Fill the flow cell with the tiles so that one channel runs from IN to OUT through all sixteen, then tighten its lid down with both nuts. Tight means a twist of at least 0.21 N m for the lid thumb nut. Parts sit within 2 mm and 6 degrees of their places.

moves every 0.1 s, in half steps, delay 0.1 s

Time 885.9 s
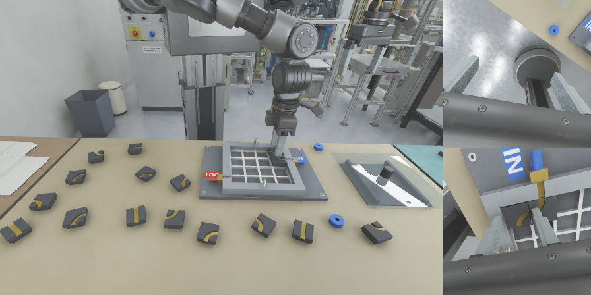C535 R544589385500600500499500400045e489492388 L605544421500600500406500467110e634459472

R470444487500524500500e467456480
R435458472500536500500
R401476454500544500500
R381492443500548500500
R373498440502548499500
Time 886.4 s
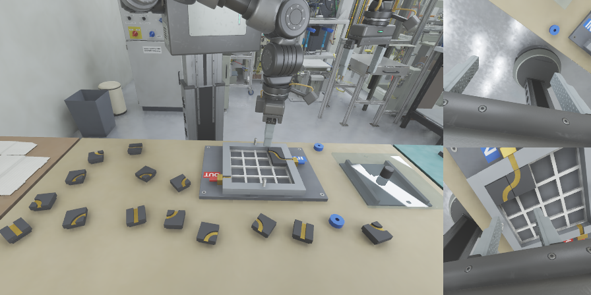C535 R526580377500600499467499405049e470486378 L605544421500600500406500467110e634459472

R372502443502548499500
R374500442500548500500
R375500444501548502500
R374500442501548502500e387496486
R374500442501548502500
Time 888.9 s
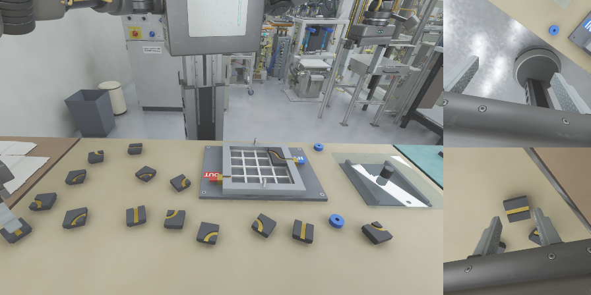C535 R398591318500600500415500553049e395500376 L605544421500600500406500467110e634459472

hold
R499510498500498500500
R499522498500496500500
R497528499500496500500
R498524501
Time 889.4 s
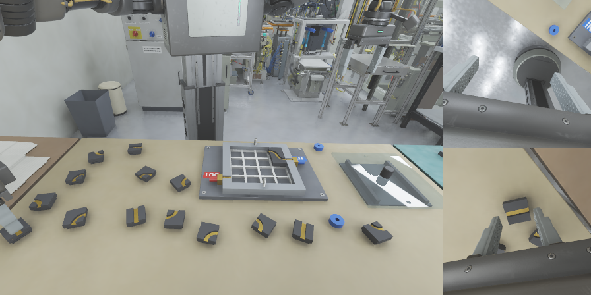C535 R398594318500600500414500552049e396502375 L605544421500600500406500467110e634459472

R500516500
R500512500500500500478
hold
hold
hold
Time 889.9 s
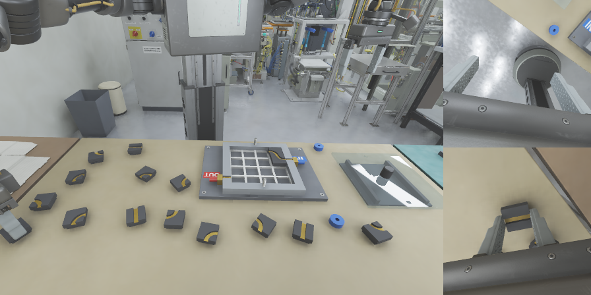C535 R398597318500600500414500551038e397504375 L605544421500600500406500467110e634459472

R500498500
R500490500
R500476500
R501456502500498500500
R506440504500496500500
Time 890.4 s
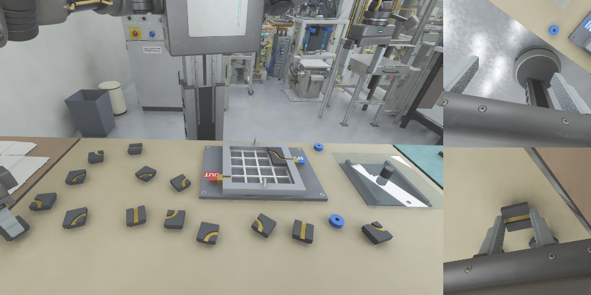C535 R398592318500600500414500551038e396501375 L605544421500600500406500467110e634459472

R525430513500492500500
R551430526500488500500e475440513
R581450541500488500500
R607474554502488499500
R618494560502488499500
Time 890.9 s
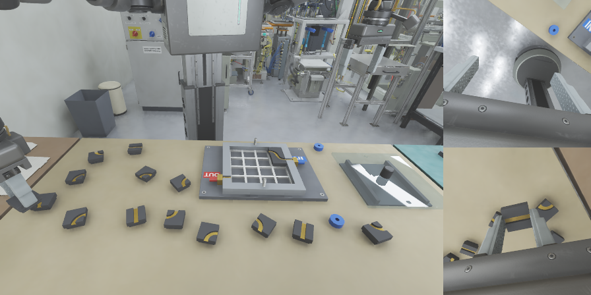C535 R416578327500600500409500542038e390489378 L605544421500600500406500467110e634459472

R622498560502488499500e521482493
R621500563502488499500e537480486
R621498561502488499500
R623498562500488500500
R623504562500488500500
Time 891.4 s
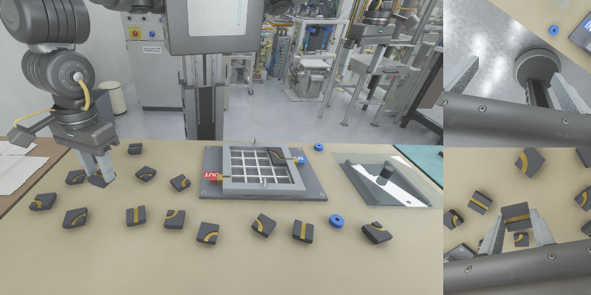C535 R448578343499600500405499532038e400487374 L605544421500600500406500467110e634459472

R622500560502486499500
R621500561501486497500e583486481
R621500561501488497500e596476484
R621498561500488500500e604484487
R621498561500488500500e608498492
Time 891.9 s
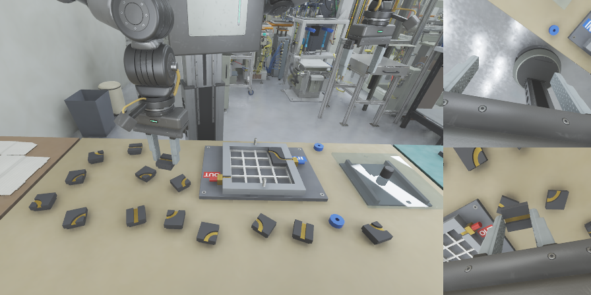C535 R476578356500600500402500522038e422484370 L605544421500600500406500467110e634459472

R621500561500488500500e610504497
R618500560500488500500e611504504
R619500561502488499500e614504511
R621498561501488497500
R620498559499488498500
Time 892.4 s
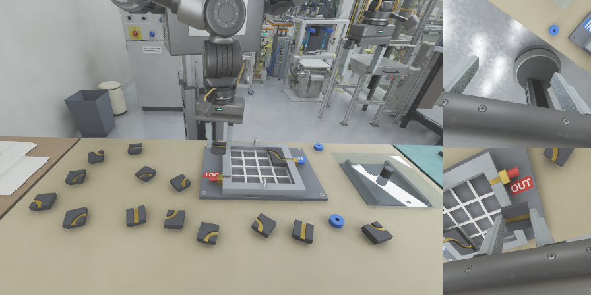C535 R510578373500600500401500510038e451485371 L605544421500600500406500467110e634459472

R613500558500488500500
R601504552500488500500
R584510542499488498500
R563516534499490498500
R537520521
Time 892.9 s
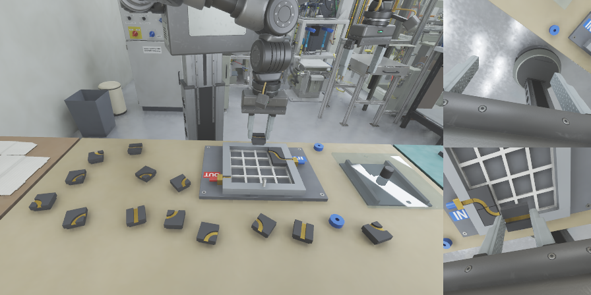C535 R533581385500600500400500501038e475488380 L605544421500600500406500467110e634459472

R519522509500498500500
R505514502500498500500
hold
hold
hold
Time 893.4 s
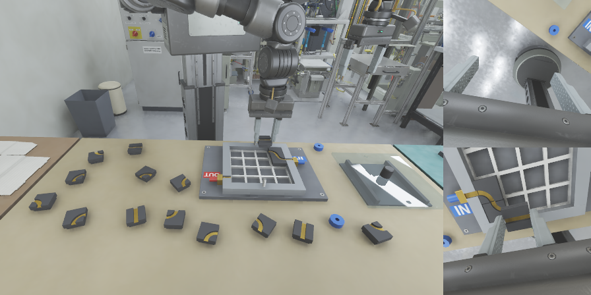C535 R534583386500600500400500500038e478490381 L605544421500600500406500467110e634459472

R500512500
R500526500
R500536500499502498500
R500534500
R497528499
R500520500
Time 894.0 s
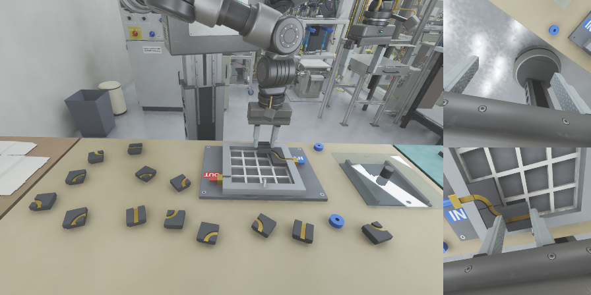C535 R534590385500600500400500500038e479496381 L605544421500600500406500467110e634459472

R500512500
R500506500
hold
hold
R498500501
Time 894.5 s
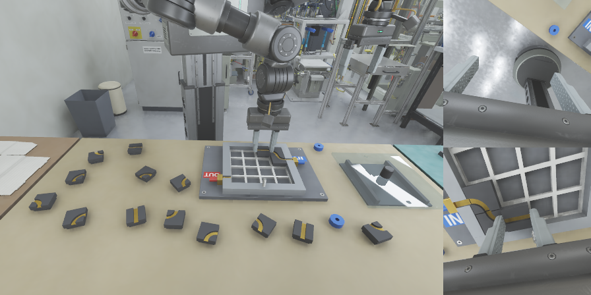C535 R534593385501600500400501500038e479497381 L605544421500600500406500467110e634459472

hold
R500500500500500500510
R500500500500500500507
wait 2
R500498500
R500488500
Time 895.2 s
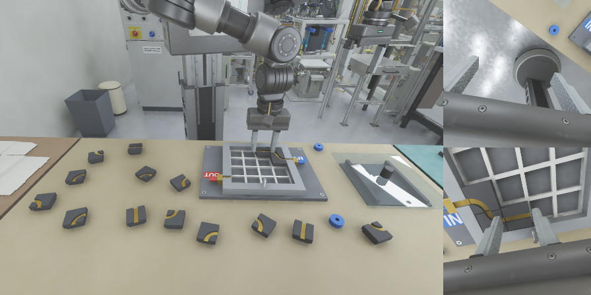C535 R534593385501600500400501500045e479497381 L605544421500600500406500467110e634459472

R500476500500500500504e499476498
R496458500500498500500
R487446501
R453450503500496500500
R415466506501494502500
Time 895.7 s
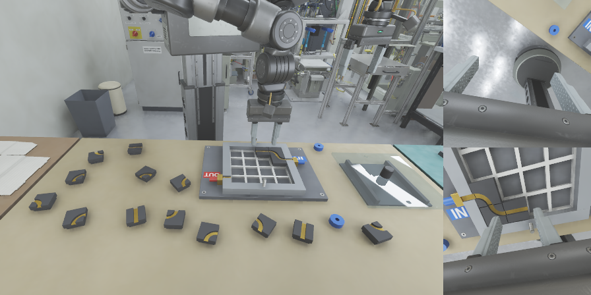C535 R532583385501600500400501499049e474489379 L605544421500600500406500467110e634459472

R382484506501494502500
R367494506
R363500507502496499500e382490469
R360500509502494499500
R361500511501494502500
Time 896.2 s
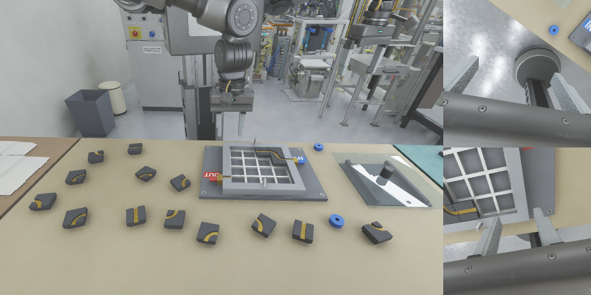C535 R498580387501600500400501494049e445486370 L605544421500600500406500467110e634460472

R362500508501494502500
R362502508501494502500
R360502509501494502500e362500510
R360500509500494500500e360500524
R364500509500494500500e354502536
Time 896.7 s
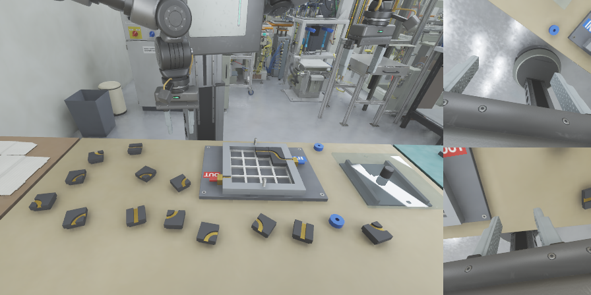C535 R465580389500600500401500489049e410486372 L605544421500600500406500467110e634459472

R372506508e361510546
R386516509501496502500e376520550
R411532506501494502500e406528544
R443544503
R471542499501498502500
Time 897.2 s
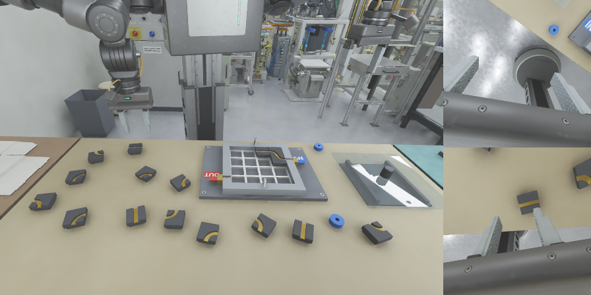C535 R436586391501600500401501484049e382491383 L605544421500600500406500467110e634459472

R489532500
R498516501
hold
hold
hold
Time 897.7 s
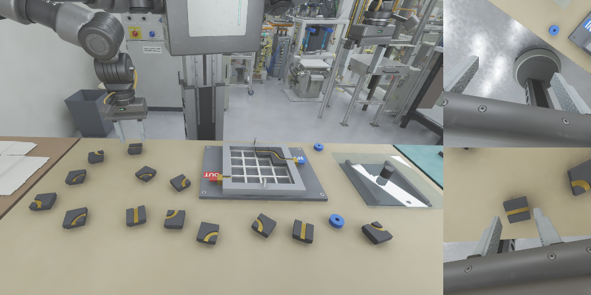C535 R434590391500600500401500484049e381494383 L605544421500600500406500467110e634459472

R500510500500496500500
R499522498500494500500
R498528501
R498524501
R500518500
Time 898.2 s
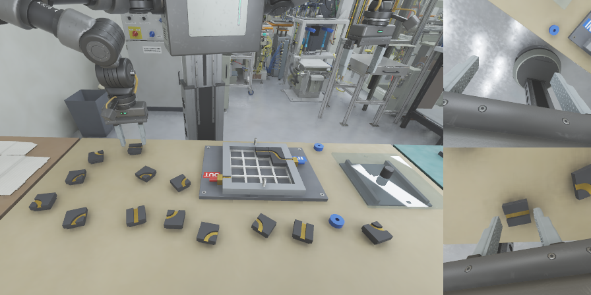C535 R434595391500600500402500481049e381498383 L605544421500600500406500467110e634459472

R500512500500500500478
hold
hold
hold
hold
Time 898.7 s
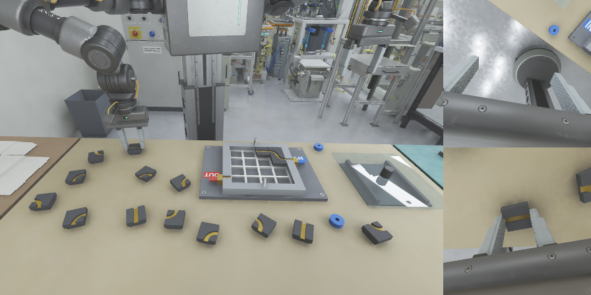C535 R434597391500600500402500481038e381499383 L605544421500600500406500467110e634459472

hold
R500498500
R500488500
R500476500
R503456501
R509438500500502500500e502454499
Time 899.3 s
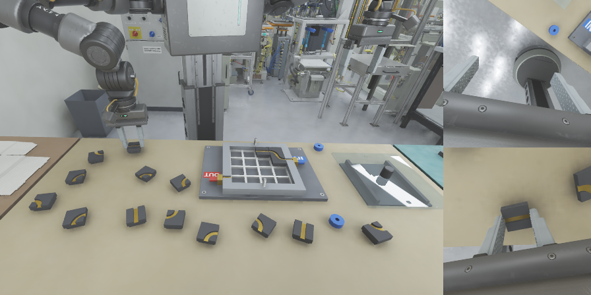C535 R434593391500600500402500481038e381496383 L605544421500600500406500467110e634459472

R536428497500504500500e534442483
R570430495500506500500
R606454493500508500500
R631480490501508502500
R644496489501506502500e656486451
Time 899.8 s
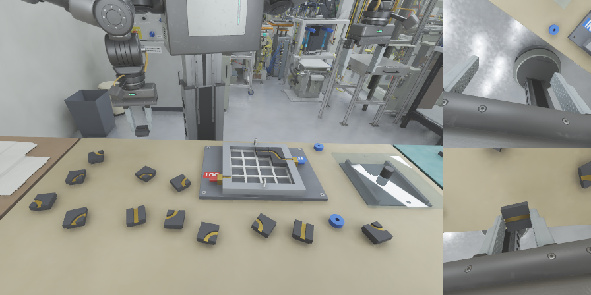C535 R454578390500600500401500487038e402485374 L605544421500600500406500467110e634459472

R645498491500506500500e657490468
R643498492499508498500e641496482
R641500493499508498500e635502493
R641500493499506498500e631502504
R640500491499506498500
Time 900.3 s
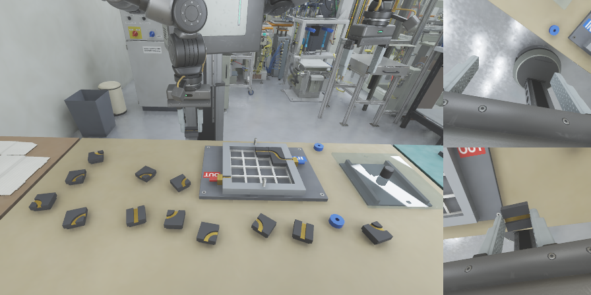C535 R488578388499600500400499493038e440484370 L605544421500600500406500467110e634459472

R634500492499508498500
R626502493499508498500
R602508494499506498500
R580516493499504498500
R548522494
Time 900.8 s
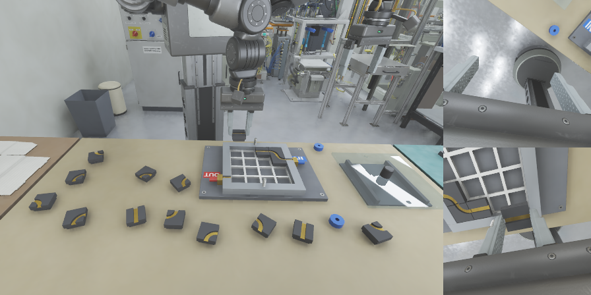C535 R519580386500600500400500499038e466487376 L605544421500600500406500467110e634459472

R522524495499502498500
R505516498
hold
hold
hold
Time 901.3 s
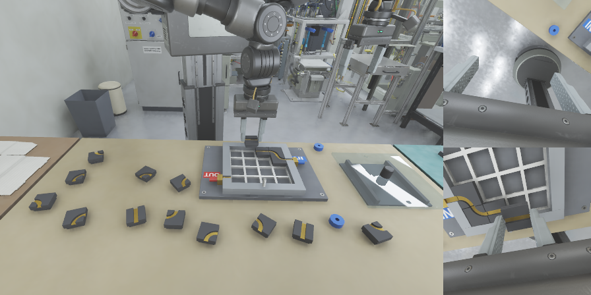C535 R524583385501600500400501500038e469490376 L605544421500600500406500467110e634459472

R500512500499500503500
R500526500
R498534501
R500532500
R500526500
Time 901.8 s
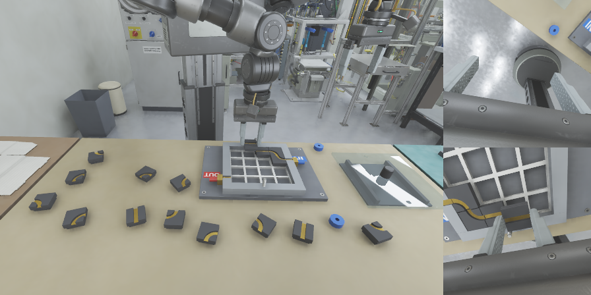C535 R524589385499600500400499500038e470494377 L605544421500600500406500467110e634460472

R500520500
R500512500
R500508500e504498498
hold
hold
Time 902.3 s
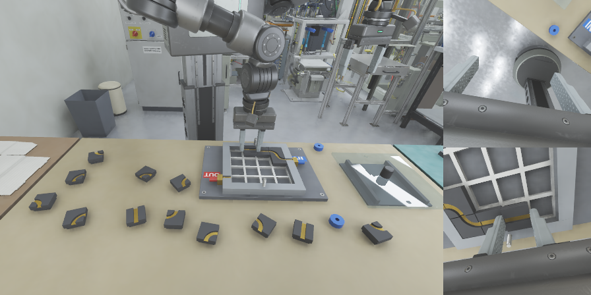C535 R524593386500600500400500500038e471495377 L605544421500600500406500467110e634459472

hold
hold
R500498500500500500510
R498500501500500500507
hold
R500500500
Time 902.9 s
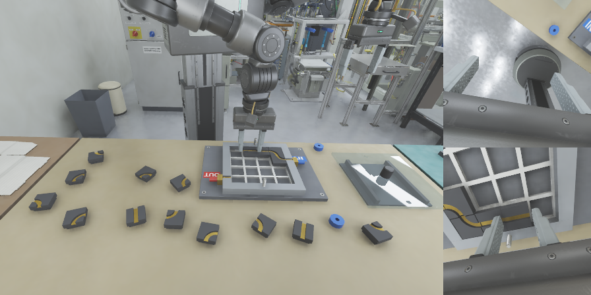C535 R524593386500600500400500500045e471496377 L605544421500600500406500467110e634459472

R500498500
R500490500
R500478500500500500504
R497460499
R490448498500498500500
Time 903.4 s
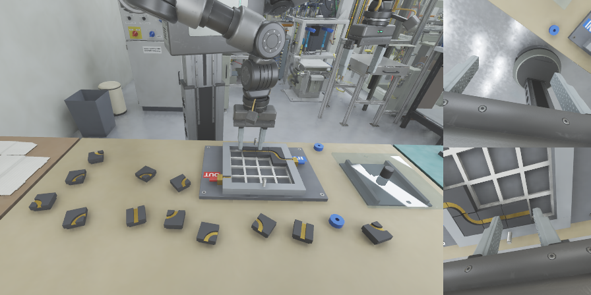C535 R524588385500600500400500500049e470493377 L605544421500600500406500467110e634459472

R461450491500496500500
R427462484500494500500
R396480476500492500500
R378492471502492499500
R371500469503494501500e379488479
